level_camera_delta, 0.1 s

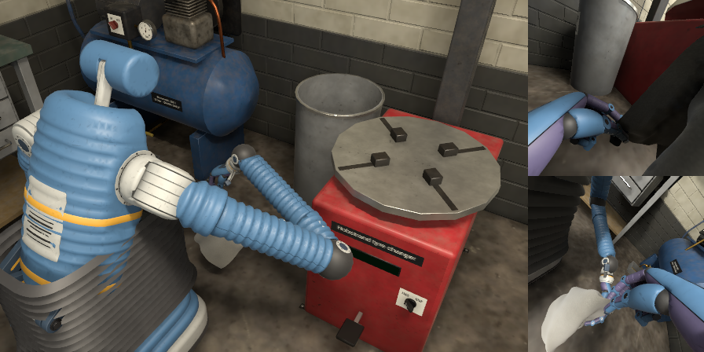R -170 1145 1327, 0 100 0, -82 0 57, 0, tips 16 45 143, 24 60 141, 9 57 142, -9 36 58. L -178 1351 1376, 66 47 -59, -67 0 -75, 0, tips 13 -38 144, 24 -47 143, 4 -48 142, -10 -36 57. Camera 1584, -1 62 78, 100 1 0

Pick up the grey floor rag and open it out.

R500500500500500500500t504541486i497485494m497479489r500500500 L500500500t507457488i493522488m501518489r500501500
